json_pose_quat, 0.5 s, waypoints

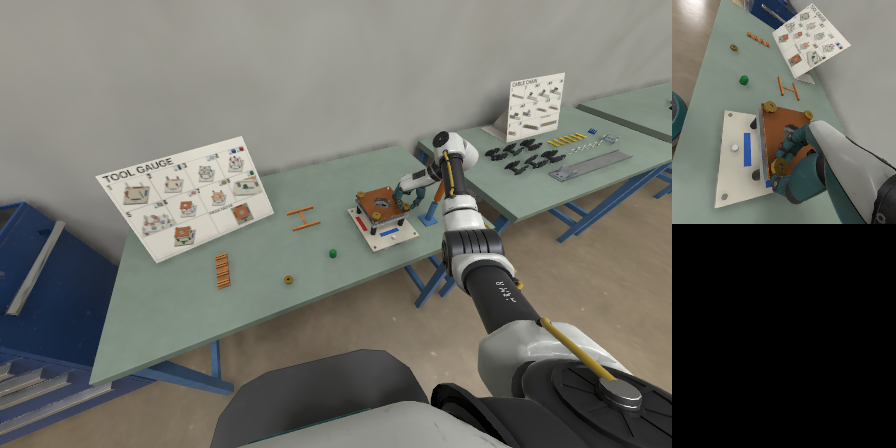R 571 -372 964, 0 0 -100, 40 92 0, 22, tips 15 26 124, 24 62 126, 6 63 125, -10 41 66, -21 39 59. Base. Head -12 48. Camera 75 -20 1502, 64 -14 -75, -21 -98 0
{"arm": {"position": [0.571, -0.372, 0.964], "rotation": [0.001, -0.203, -0.979, 0.002], "gripper": 0.022, "thumb": [0.015, 0.026, 0.124], "index": [0.024, 0.062, 0.126], "middle": [0.006, 0.063, 0.125], "ring": [-0.010, 0.041, 0.066], "little": [-0.021, 0.039, 0.059]}, "base": [0.000, 0.000, 0.000], "head": [-0.210, 0.838]}

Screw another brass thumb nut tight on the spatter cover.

{"arm": {"position": [0.571, -0.373, 0.964], "rotation": [0.001, -0.581, -0.814, 0.002], "gripper": 0.005, "thumb": [0.017, 0.046, 0.118], "index": [0.022, 0.050, 0.122], "middle": [0.006, 0.053, 0.122], "ring": [-0.010, 0.040, 0.060], "little": [-0.021, 0.040, 0.054]}}
